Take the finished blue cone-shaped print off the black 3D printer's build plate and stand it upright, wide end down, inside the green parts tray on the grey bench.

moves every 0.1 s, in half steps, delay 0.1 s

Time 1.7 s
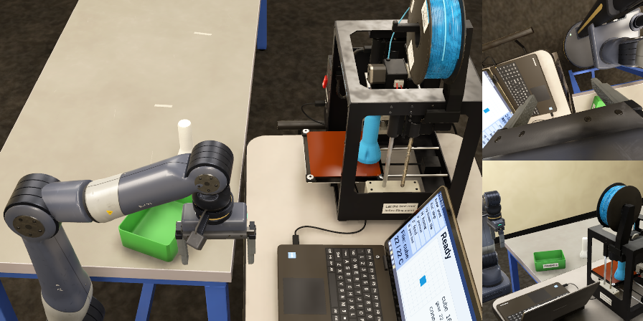C543 R481738440501600500400501502110e402709449

hold
R502500504
R504504509499498498500
R506508519496494495500
R508512529494490492500
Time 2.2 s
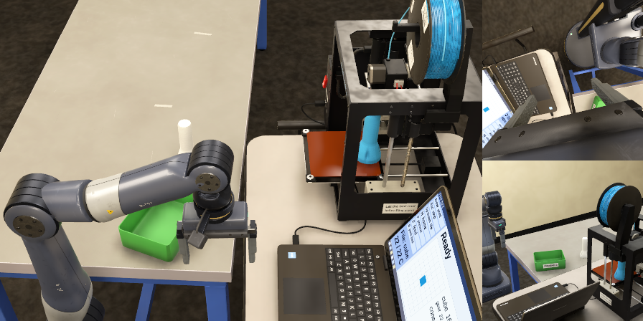C543 R481739441502600500400502501110e402709449

R514516540494486490500
R518518549491484489496
R521522556490482487500
R521522561489480483500
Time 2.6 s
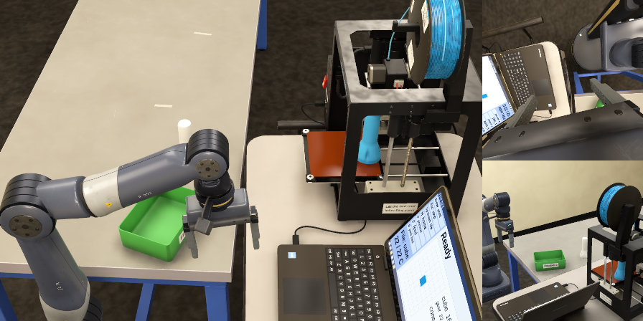C543 R485743450510599494401509490106e399709449

R526524569486476482500
R530526572486476482496
R535528574488474481500
R535524574488474481500
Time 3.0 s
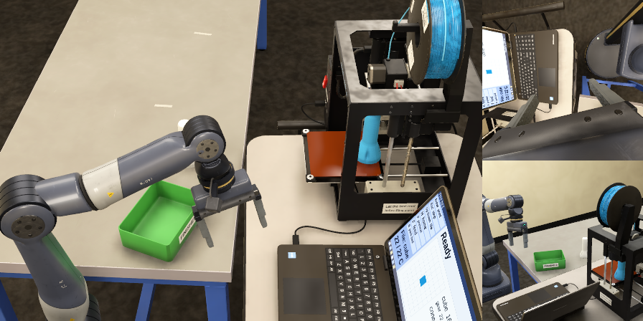C543 R491749465525596487407521471102e397709449

R534522572486476482500
R532518573485474480497
R534518572487474479500
R533518569488476481500
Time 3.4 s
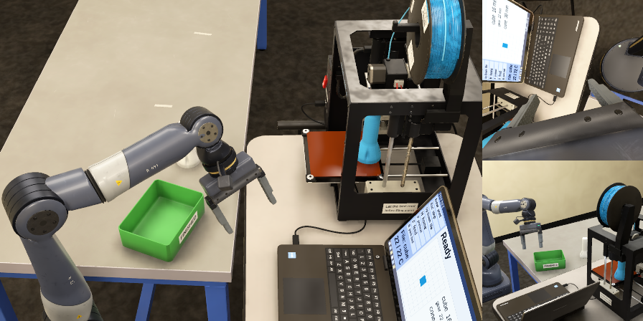C543 R498753482542589483418529451099e401709450

R535520570488474481500
R536518567485474480496
R536516565485474480500
R534516568487474479500
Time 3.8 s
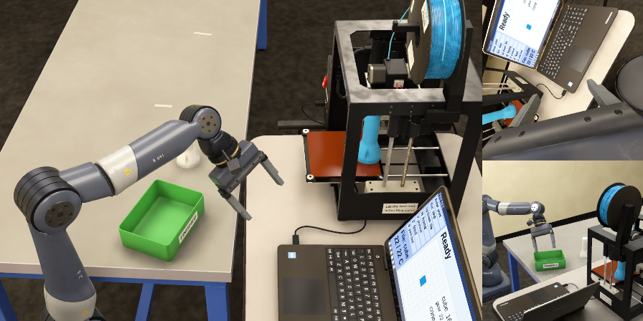C543 R506757497557580484434534433095e406709454

R536514565488474481500
R534512562486474482496
R535512559485474480500
R537514558487474479500
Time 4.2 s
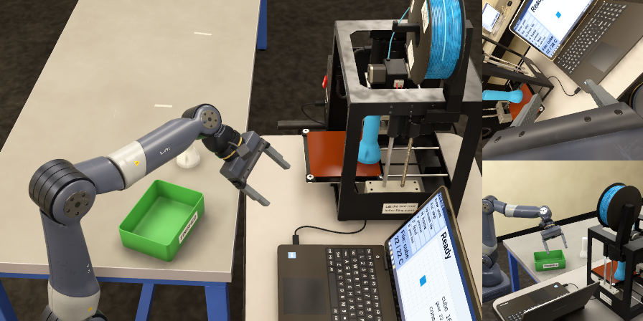C543 R514761511571570488454534418091e411710460

R539514558488474481500
R539514558486474482497
R540512559485474480500
R540508561487474479500
